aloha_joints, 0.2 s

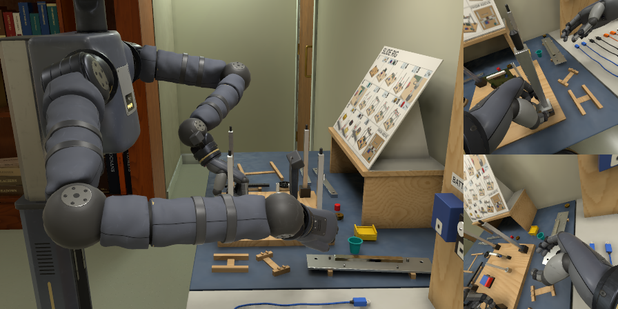R joints 20 62 -29 91 116 -48 18, 519 -273 943, -16 87 -47, 97 4 -24, 36, tips 15 22 124, 24 72 125, 6 73 125, -10 40 66, -21 39 60. L joints 81 9 -114 121 27 -75 135, 369 -105 893, -6 -39 -92, -100 3 5, 11, tips 15 -29 124, 16 -64 125, 7 -45 62, -10 -43 55, -22 -42 51. Torso joints 730. Base. Camera 362 -1112 1362, 1 95 -30, 100 -2 -2
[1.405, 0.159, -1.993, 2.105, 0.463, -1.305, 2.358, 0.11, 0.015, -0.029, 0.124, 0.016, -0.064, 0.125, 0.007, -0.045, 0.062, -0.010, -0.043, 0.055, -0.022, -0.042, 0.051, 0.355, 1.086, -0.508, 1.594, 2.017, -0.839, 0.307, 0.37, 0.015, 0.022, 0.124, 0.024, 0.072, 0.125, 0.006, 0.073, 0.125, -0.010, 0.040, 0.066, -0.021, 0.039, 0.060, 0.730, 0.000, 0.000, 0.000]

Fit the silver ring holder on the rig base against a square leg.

[1.361, 0.170, -1.979, 2.093, 0.435, -1.313, 2.329, 0.00, 0.016, -0.039, 0.121, 0.017, -0.054, 0.122, 0.007, -0.045, 0.062, -0.010, -0.043, 0.056, -0.021, -0.042, 0.051, 0.355, 1.087, -0.508, 1.594, 2.017, -0.839, 0.308, 0.37, 0.015, 0.022, 0.124, 0.024, 0.072, 0.125, 0.006, 0.072, 0.125, -0.010, 0.041, 0.065, -0.021, 0.039, 0.060, 0.730, 0.000, 0.000, 0.000]
